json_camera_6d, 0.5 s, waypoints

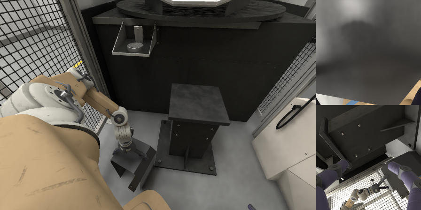R 319 408 473, -25 -49 83, -39 84 38, 66, tips 0 -42 146, 0 41 146. L -156 292 724, 0 75 66, 99 9 -10, 126, tips 0 94 133, 0 -94 134. Head 53 44. Camera 992, 0 -72 -70
{"right": {"position": [0.319, 0.408, 0.473], "rotation": [0.887, 0.228, 0.402, -0.387, 0.841, 0.377], "gripper": 0.066, "thumb": [0.000, -0.042, 0.146], "index": [0.000, 0.041, 0.146]}, "left": {"position": [-0.156, 0.292, 0.724], "rotation": [0.134, -0.653, 0.746, 0.991, 0.090, -0.098], "gripper": 0.126, "thumb": [0.000, 0.094, 0.133], "index": [0.000, -0.094, 0.134]}, "head": [0.926, 0.768]}

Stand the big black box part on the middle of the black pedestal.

{"right": {"position": [0.319, 0.408, 0.473], "rotation": [0.888, 0.226, 0.400, -0.384, 0.843, 0.377], "gripper": 0.066, "thumb": [0.000, -0.041, 0.146], "index": [0.000, 0.041, 0.146]}, "left": {"position": [-0.164, 0.296, 0.722], "rotation": [-0.067, -0.669, 0.740, 0.998, -0.047, 0.047], "gripper": 0.126, "thumb": [0.000, 0.086, 0.139], "index": [0.000, -0.082, 0.141]}, "head": [0.926, 0.770]}
